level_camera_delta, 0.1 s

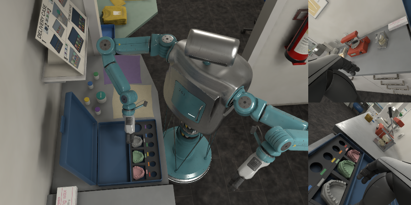R -71 1357 664, 0 100 -1, -4 -1 -100, 64, tips 15 7 124, 21 86 126, 4 86 125. L 364 1035 339, 0 100 0, 71 0 71, 96, tips 15 12 123, 21 -106 124, 4 -106 125. Base. Camera 1454, 3 84 54, 100 -4 0

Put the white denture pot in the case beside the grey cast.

R499500501500500500504t500497500i500503500m500504500 L500500500
